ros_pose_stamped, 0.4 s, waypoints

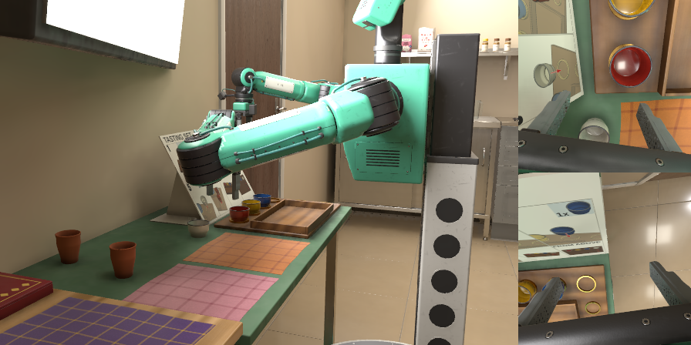R 563 -319 233, 0 0 -100, 0 -100 0, 110. L 502 75 103, 0 -1 -100, -95 30 0, 84. Base. Camera -3 1444 423, 27 -95 -17, -96 -28 1
right_pose: {position: {x: 0.5633, y: -0.3194, z: 0.2328}, orientation: {x: -1.000, y: 0.000, z: 0.001, w: 0.000}}
right_gripper: {position: 0.1100}
left_pose: {position: {x: 0.5024, y: 0.0747, z: 0.1034}, orientation: {x: 0.591, y: -0.807, z: 0.005, w: 0.003}}
left_gripper: {position: 0.0841}
base: {forward: 0.0000, left: 0.0000, turn_left: 0.000}

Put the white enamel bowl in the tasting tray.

right_pose: {position: {x: 0.5632, y: -0.3192, z: 0.2329}, orientation: {x: -1.000, y: 0.000, z: 0.000, w: 0.000}}
left_pose: {position: {x: 0.5261, y: 0.1616, z: 0.0965}, orientation: {x: 0.666, y: -0.746, z: 0.002, w: 0.002}}
left_gripper: {position: 0.0840}
